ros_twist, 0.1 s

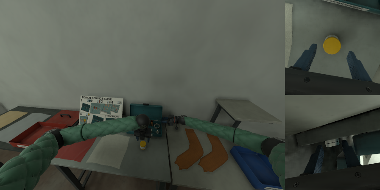R 860 -233 20, 42 83 -37, -89 46 0, 39. L 596 -30 94, 11 -2 -99, -18 -98 0, 65. Camera 155 -8 717, 87 -4 -49, -5 -100 0

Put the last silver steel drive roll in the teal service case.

right_twist: {linear: {x: 0.010, y: 0.021, z: -0.001}, angular: {x: 0.00, y: 0.00, z: 0.00}}
right_gripper: {position: 0.039}
left_twist: {linear: {x: 0.000, y: 0.000, z: 0.000}, angular: {x: 0.00, y: 0.00, z: 0.00}}
left_gripper: {position: 0.065}
